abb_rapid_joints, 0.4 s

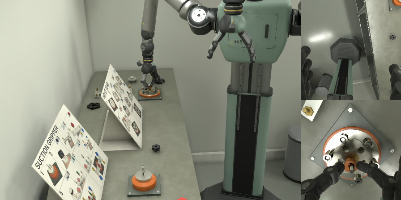R joints 37 134 -135 117 -1 6 -93, -110 -569 64, 0 0 -100, -90 44 0, 19, tips 0 -20 145, 23 88 141, 0 16 146, -23 84 143. L joints 147 -4 -121 85 -60 60 -91, 482 -55 451, 0 0 -100, 0 -100 0, 126, tips 0 76 145, 23 -74 147, 0 -74 147, -23 -74 147. Torso joints 821. Base. Camera 1693 52 826, -86 -30 -41, -30 95 -5
T_ROB_R: MoveAbsJ [37.2,133.8,-134.8,117.3,-1.2,5.9,-93.2], vmax, fine, tool0;
T_ROB_R: g_MoveTo 18.6;
T_ROB_R: Set_thumb [0.0,-19.8,144.6];
T_ROB_R: Set_index [23.0,87.5,141.0];
T_ROB_R: Set_middle [0.0,16.5,146.0];
T_ROB_R: Set_ring [-23.0,83.9,143.1];
T_ROB_L: MoveAbsJ [147.3,-3.7,-121.3,85.0,-59.8,59.9,-91.1], vmax, fine, tool0;
T_ROB_L: g_MoveTo 126.1;
T_ROB_L: Set_thumb [0.0,75.7,144.9];
T_ROB_L: Set_index [23.0,-74.1,146.5];
T_ROB_L: Set_middle [0.0,-74.1,146.5];
T_ROB_L: Set_ring [-23.0,-74.1,146.5];
Set_torso [821.3];
Set_base [0.0,0.0,0.0];

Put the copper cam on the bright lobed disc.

T_ROB_R: MoveAbsJ [37.9,133.2,-135.5,117.0,-0.9,5.4,-93.2], vmax, fine, tool0;
T_ROB_R: g_MoveTo 3.6;
T_ROB_R: Set_thumb [0.0,-10.0,141.4];
T_ROB_R: Set_index [23.0,88.7,140.5];
T_ROB_R: Set_middle [0.0,1.8,140.7];
T_ROB_R: Set_ring [-23.0,88.6,139.9];
